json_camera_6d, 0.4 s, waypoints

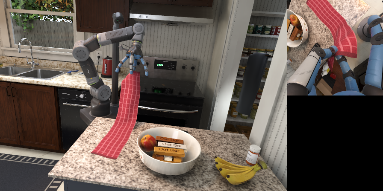R -69 -136 1089, -16 98 -10, 20 13 97, 0, tips 0 -4 147, 90 0 145, -1 8 148, -90 0 145. Camera 1444, 7 -94 -32
{"arm": {"position": [-0.069, -0.136, 1.089], "rotation": [-0.966, -0.138, 0.217, 0.200, 0.132, 0.971], "gripper": 0.000, "thumb": [0.000, -0.004, 0.147], "index": [0.090, 0.000, 0.145], "middle": [-0.001, 0.008, 0.148], "ring": [-0.090, 0.000, 0.145]}}

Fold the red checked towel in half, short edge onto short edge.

{"arm": {"position": [-0.072, -0.129, 1.078], "rotation": [-0.965, -0.148, 0.217, 0.199, 0.123, 0.972], "gripper": 0.000, "thumb": [0.000, 0.018, 0.131], "index": [0.090, 0.000, 0.145], "middle": [0.000, -0.026, 0.123], "ring": [-0.090, 0.000, 0.145]}}
